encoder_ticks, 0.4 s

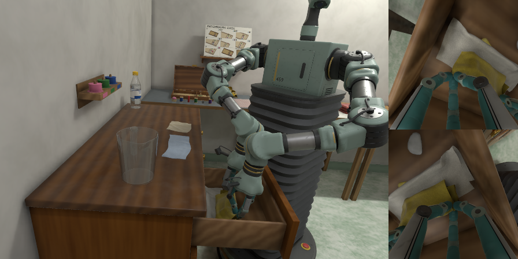R joints 79 -4 -119 79 -124 77 78, 462 56 58, 9 -8 -99, -98 17 -11, 4, tips 0 -11 147, 7 4 147, -9 6 148. L joints 67 31 -93 81 -132 78 -37, 551 165 60, 10 -8 -99, 34 -93 11, 0, tips 0 10 147, 7 -5 148, -3 -1 146. Torso joints 395. Base. Camera 1093 532 565, -62 -70 -35, -77 64 7
2951,2001,695,2944,636,2924,2939,4,0,-11,147,7,4,147,-9,6,148,2815,2396,990,2968,549,2934,1623,0,0,10,147,7,-5,148,-3,-1,146,395,0,0,2048

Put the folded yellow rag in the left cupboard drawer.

2885,1999,722,2897,668,2880,2905,0,0,-2,142,-4,-3,140,3,-2,140,2799,2383,953,2927,561,2963,1593,0,0,-1,142,-6,3,140,5,4,141,395,0,0,2048
